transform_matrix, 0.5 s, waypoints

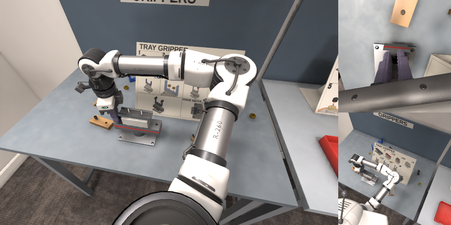R 647 171 84, 0 -1 -100, 100 6 0, 12. Base. Camera 249 -6 527, 68 -5 -74, -7 -100 0
matrix: -0.057 0.998 -0.002 0.647 0.998 0.057 -0.007 0.171 -0.007 -0.003 -1.000 0.084; gripper: 0.012
base: 0.000 0.000 0.000

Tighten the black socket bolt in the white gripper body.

matrix: 0.602 0.799 0.002 0.652 0.799 -0.602 -0.006 0.169 -0.004 0.005 -1.000 0.083; gripper: 0.000
